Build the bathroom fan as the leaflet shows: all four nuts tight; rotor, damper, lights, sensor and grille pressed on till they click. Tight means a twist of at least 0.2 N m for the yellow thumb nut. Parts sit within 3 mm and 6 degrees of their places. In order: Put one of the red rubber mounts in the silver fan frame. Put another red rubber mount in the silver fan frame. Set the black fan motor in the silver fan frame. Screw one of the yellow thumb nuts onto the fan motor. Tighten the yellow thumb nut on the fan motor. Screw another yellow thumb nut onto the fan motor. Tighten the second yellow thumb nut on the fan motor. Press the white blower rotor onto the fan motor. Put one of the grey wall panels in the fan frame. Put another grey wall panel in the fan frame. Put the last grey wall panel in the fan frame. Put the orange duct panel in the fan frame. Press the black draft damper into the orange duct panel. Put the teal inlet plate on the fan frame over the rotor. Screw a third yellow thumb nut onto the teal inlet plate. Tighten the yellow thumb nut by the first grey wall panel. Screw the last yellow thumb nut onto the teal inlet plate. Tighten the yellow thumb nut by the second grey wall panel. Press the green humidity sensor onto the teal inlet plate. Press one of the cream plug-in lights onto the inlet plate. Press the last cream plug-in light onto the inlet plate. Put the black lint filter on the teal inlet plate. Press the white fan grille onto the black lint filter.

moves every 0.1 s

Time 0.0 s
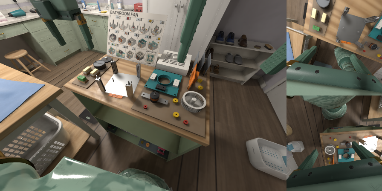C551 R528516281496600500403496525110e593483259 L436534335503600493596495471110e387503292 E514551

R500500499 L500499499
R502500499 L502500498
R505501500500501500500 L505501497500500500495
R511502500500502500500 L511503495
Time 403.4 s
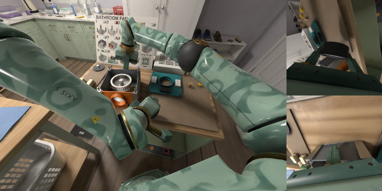C550 R471582365483598494598517494000e537533320 L500576305517568571432560458077e433498278 E483550

L492500497494486490500
L492500496494486490500
L492500497493486490500
L491500498493486490500
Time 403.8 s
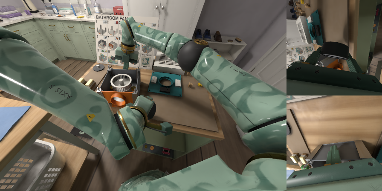C550 R471582365483598494598517494000e537533320 L496577304514572568450564442077e430499279 E483550

L491501497494486490500
L491501497494486490500
L492501497494485490500
L492500497494486490500
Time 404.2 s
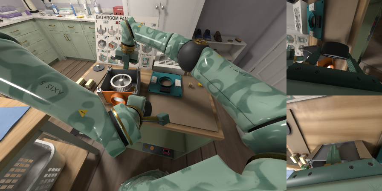C550 R471582365483598494598517494000e537533320 L492579302511576564473564428077e426501278 E483550

L492500497494486490500
L491501498494486490500
L491502498495486490500
L491501500497485489500
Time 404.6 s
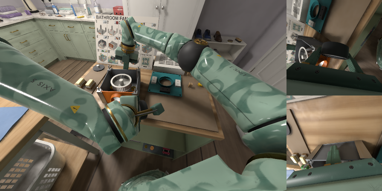C550 R471582365483598494598517494000e537533320 L488580300510580559499559420077e421502278 E483550

L490501501498485489500
L489502501498485490500
L489503501498485490500
L489503501499485490500
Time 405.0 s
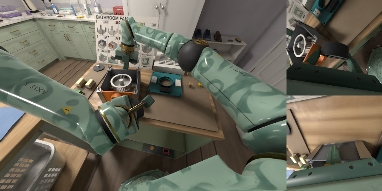C550 R471582365483598494598517494000e537533320 L483582300510581558529554421077e417505278 E483550

L489503501499484490500
L489503501499484489500
L489502501498485489500
L489502501498485490500
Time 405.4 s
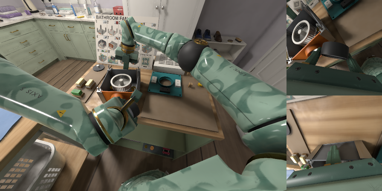C550 R471582365483598494598517494000e537533320 L480583300509580559551547428077e413508277 E483550

L490503502498485490500
L491503502499485490500
L490503502499485490500
L489503502499485489500
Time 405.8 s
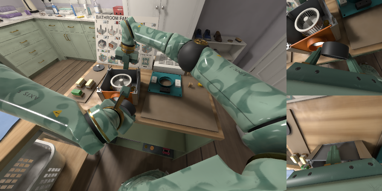C550 R471582365483598494598517494000e537533320 L476585300508580559575534443077e409510277 E483550

L489503502498485489500
L490503501498485489500
L490502501499485490500
L489502500499485490500
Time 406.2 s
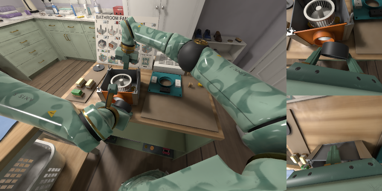C550 R471582365483598494598517494000e537533320 L473587300508581559588521458077e405514275 E483550

L489502501498485490500
L490502501498485490500
L491502503499486490500
L493502506499489492500
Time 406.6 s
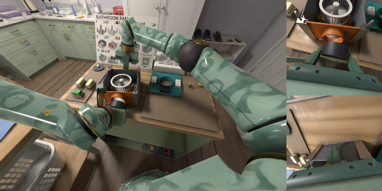C550 R471582365483598494598517494000e537533320 L469588300507581558597507478077e401517274 E483550

L495501509499492495500
L498500509
L500499506500499499500
L500499503
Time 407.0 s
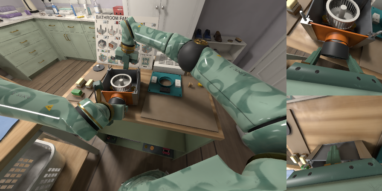C550 R471582365483598494598517494000e537533320 L468589304507581558599500488077e399518273 E483550

hold
hold
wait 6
L501499500
L501500501
